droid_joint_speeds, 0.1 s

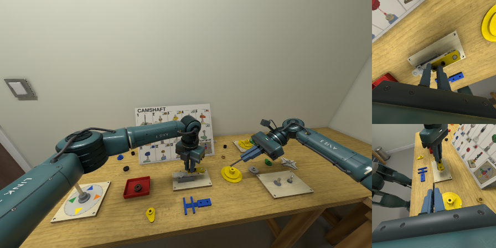R joints 64 54 -58 74 -53 88 -80, 500 -242 964, -12 81 -58, 99 14 -1, 4. L joints 87 6 -91 70 -92 88 30, 508 -21 899, -1 0 -100, -57 -82 1, 15. Torso joints 358. Base. Camera 121 -1 1315, 89 -1 -46, -1 -100 0

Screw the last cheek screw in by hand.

[0.00, 0.00, 0.00, 0.00, 0.00, 0.00, 0.00, 1.00, 0.00, 0.00, 0.00, 0.00, 0.00, 0.00, 0.00, 0.86, 0.000, 0.000, 0.000, 0.00]
